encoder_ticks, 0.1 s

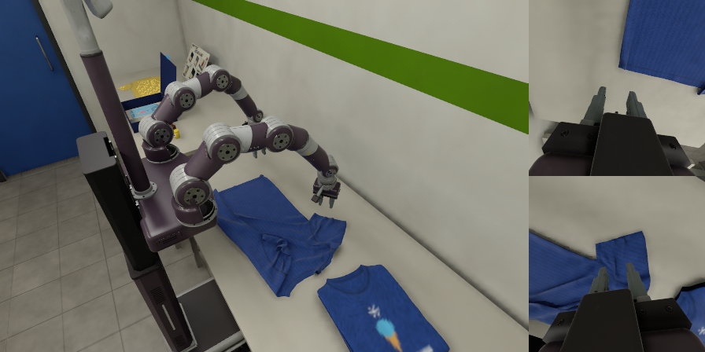R joints 7 45 38 58 15 32 -55, 570 -223 147, 16 12 -98, 57 -82 0, 34. L joints 7 51 18 81 0 27 -97, 522 247 141, 5 1 -100, -100 0 -5, 39. Torso joints 833. Base. Camera -73 -910 1034, 37 69 -63, 86 -50 -5
2131,2560,2478,2704,2220,2408,1426,34,2130,2628,2249,2969,2047,2358,944,39,833,0,0,2048

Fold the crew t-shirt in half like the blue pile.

2131,2581,2471,2688,2219,2410,1428,34,2125,2638,2251,2963,2046,2353,949,42,833,0,0,2048
